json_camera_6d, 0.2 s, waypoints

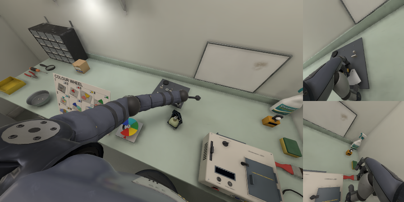R 522 166 373, 0 61 79, 75 -53 40, 31, tips 16 15 107, 16 79 108, 7 44 74, -10 40 66, -21 39 59. L 200 10 858, 0 61 79, -12 78 -61, 33, tips 16 -14 109, 15 -79 110, 6 -44 74, -10 -40 66, -22 -39 59. Head 26 52. Camera 703, 0 -62 -79
{"right": {"position": [0.522, 0.166, 0.373], "rotation": [-0.664, -0.588, 0.462, 0.748, -0.526, 0.405], "gripper": 0.031, "thumb": [0.016, 0.015, 0.107], "index": [0.016, 0.079, 0.108], "middle": [0.007, 0.044, 0.074], "ring": [-0.010, 0.040, 0.066], "little": [-0.021, 0.039, 0.059]}, "left": {"position": [0.200, 0.010, 0.858], "rotation": [0.993, 0.092, -0.069, -0.115, 0.784, -0.610], "gripper": 0.033, "thumb": [0.016, -0.014, 0.109], "index": [0.015, -0.079, 0.110], "middle": [0.006, -0.044, 0.074], "ring": [-0.010, -0.040, 0.066], "little": [-0.022, -0.039, 0.059]}, "head": [0.453, 0.908]}

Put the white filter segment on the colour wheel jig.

{"right": {"position": [0.523, 0.166, 0.374], "rotation": [-0.664, -0.588, 0.462, 0.748, -0.526, 0.405], "gripper": 0.031, "thumb": [0.015, 0.016, 0.108], "index": [0.016, 0.079, 0.108], "middle": [0.007, 0.044, 0.074], "ring": [-0.010, 0.040, 0.066], "little": [-0.021, 0.039, 0.060]}, "left": {"position": [0.200, 0.010, 0.858], "rotation": [0.993, 0.092, -0.068, -0.115, 0.784, -0.611], "gripper": 0.028, "thumb": [0.016, -0.017, 0.107], "index": [0.015, -0.076, 0.108], "middle": [0.006, -0.044, 0.075], "ring": [-0.011, -0.040, 0.066], "little": [-0.021, -0.039, 0.059]}, "head": [0.452, 0.908]}
